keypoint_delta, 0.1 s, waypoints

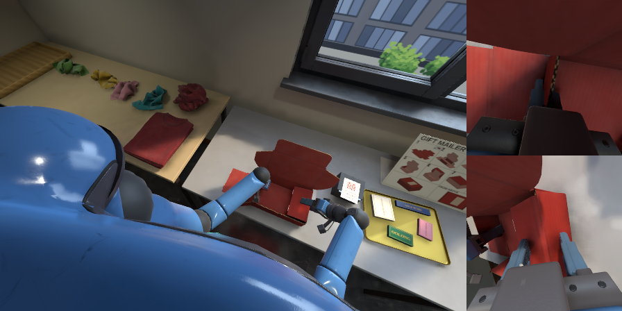R 349 826 251, -39 79 47, 75 57 -34, 51. L 138 884 371, 10 97 22, 91 0 -42, 7. Base. Camera 1662, 0 85 53, 100 0 0

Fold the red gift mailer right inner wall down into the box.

R490503508520522489510501493 L500510499493501504504500499 B500500501
